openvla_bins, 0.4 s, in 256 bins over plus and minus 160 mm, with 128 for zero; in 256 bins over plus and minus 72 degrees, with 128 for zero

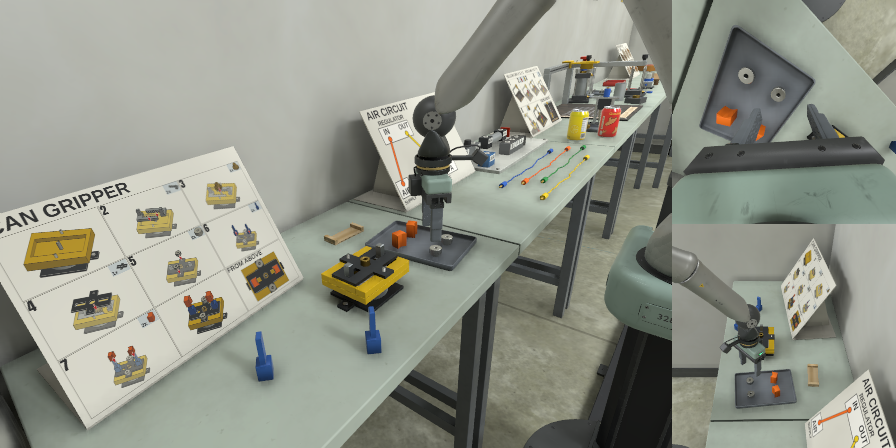R 197 7 810, 8 91 41, 1 41 -91, 66. Camera 1229, -8 -91 -41

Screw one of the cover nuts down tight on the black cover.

138 147 142 126 111 121 152
